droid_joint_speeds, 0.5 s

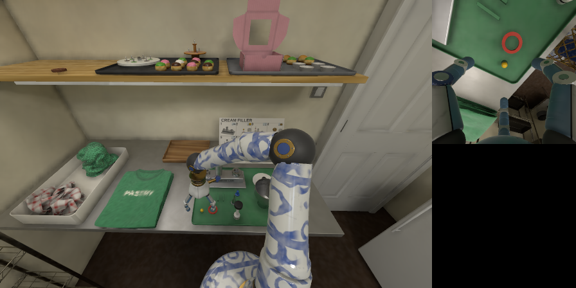R joints 28 35 62 116 -39 53 -115, 434 141 82, -1 0 -100, -98 17 1, 109, tips 0 -65 147, 53 31 147, -53 31 147. Torso joints 522. Base. Camera 26 137 720, 79 -13 -60, -16 -99 0

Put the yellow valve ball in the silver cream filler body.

[-0.10, 0.09, -0.14, 0.04, -0.13, -0.12, 0.10, 0.48, 0.000, 0.025, 0.000, -0.029, -0.018, 0.000, 0.029, -0.018, 0.000, 0.000, 0.000, 0.000, 0.000]
